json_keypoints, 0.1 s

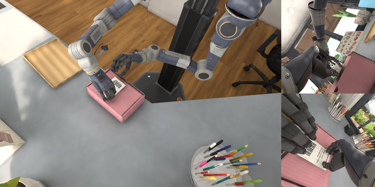R 543 -56 842, 0 1 -100, -3 100 1, 35, tips 15 22 124, 21 72 125, 4 72 125, -13 73 122, -28 74 109. L 442 -86 881, 91 13 -39, -40 47 -78, 40, tips 15 -19 124, 21 -74 125, 4 -74 125, -12 -75 122, -27 -77 110. Base. Camera 807 282 1554, -45 -26 -86, -65 75 11
{"right": {"points": [542.0, -56.8, 962.0, 543.3, -83.3, 841.8, 541.8, -28.5, 842.1], "thumb": [15.3, 22.1, 124.5], "index": [21.0, 71.8, 125.0], "middle": [4.3, 72.0, 125.4], "ring": [-12.6, 72.8, 121.6], "little": [-27.8, 74.3, 108.7]}, "left": {"points": [332.6, -100.9, 927.7, 429.9, -71.5, 857.2, 454.1, -100.0, 904.4], "thumb": [14.5, -18.8, 124.4], "index": [20.9, -74.2, 125.3], "middle": [4.1, -74.0, 125.4], "ring": [-12.4, -75.1, 121.7], "little": [-27.0, -76.6, 109.6]}, "base": [0.0, 0.0, 0.000]}

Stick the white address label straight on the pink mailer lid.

{"right": {"points": [542.5, -58.2, 954.3, 543.1, -87.1, 834.1, 541.5, -27.3, 834.6], "thumb": [15.8, 17.9, 125.1], "index": [21.0, 72.0, 125.0], "middle": [4.8, 73.9, 126.2], "ring": [-12.6, 73.4, 121.7], "little": [-27.9, 74.1, 108.7]}, "left": {"points": [327.5, -101.2, 928.3, 424.7, -71.8, 857.7, 448.9, -100.3, 904.8], "thumb": [14.7, -19.1, 124.3], "index": [20.9, -74.3, 125.3], "middle": [4.2, -74.0, 125.4], "ring": [-12.4, -74.3, 121.9], "little": [-27.1, -76.8, 109.6]}, "base": [-0.1, 0.1, 0.000]}
